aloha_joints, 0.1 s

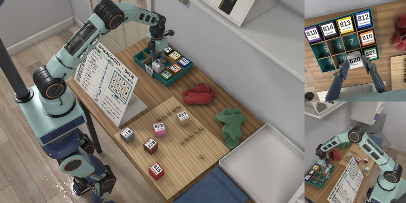R joints 2 53 14 83 -16 47 9, 604 76 901, 0 0 -100, 16 -99 0, 48. Torso joints 429. Base. Camera -92 -991 2251, 31 51 -80, 83 -56 -4
[0.029, 0.918, 0.248, 1.441, -0.272, 0.815, 0.154, 0.35, 0.429, 0.000, 0.000, 0.000]

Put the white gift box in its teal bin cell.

[0.029, 0.925, 0.245, 1.445, -0.274, 0.805, 0.154, 0.32, 0.429, 0.000, 0.000, 0.000]
